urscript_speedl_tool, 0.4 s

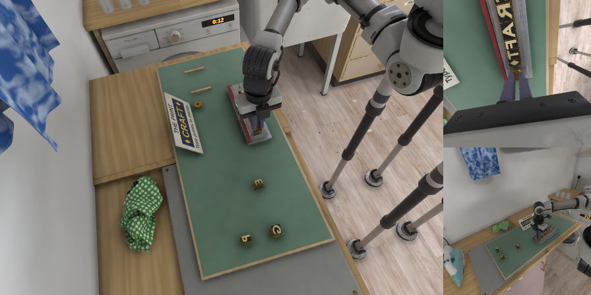R 44 687 507, 0 100 0, 95 0 31, 10. Base. Camera 1624, -7 84 53, 100 8 0

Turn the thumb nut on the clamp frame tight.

speedl(in_tool([-0.002, 0.002, 0.001, 0.00, 0.00, -2.08]), a=5)
rq_move(232)
set_base([0.000, 0.000, 0.000])
